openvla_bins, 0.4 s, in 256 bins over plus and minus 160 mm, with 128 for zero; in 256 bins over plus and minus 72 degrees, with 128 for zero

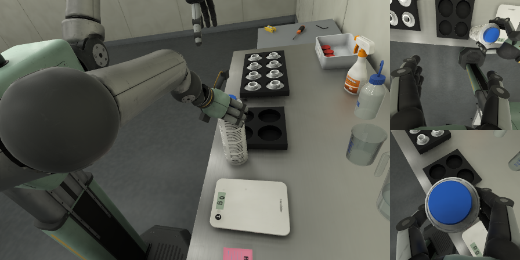R 111 -53 720, 57 21 79, 73 32 -61, 75, tips 0 -50 145, 23 38 147, 0 43 146, -23 41 146. L 26 -305 702, 20 74 64, -22 67 -71, 126, tips 0 76 145, 23 -74 147, 0 -74 147, -23 -74 147. Camera 654, -20 -74 -64

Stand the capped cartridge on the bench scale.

125 116 118 128 128 128 121 128 134 126 128 124 127 128 123 127 128 124 127 128 128 128 128 128 128 255 128 128 128 128 128 128 128 128 128 128 128 128
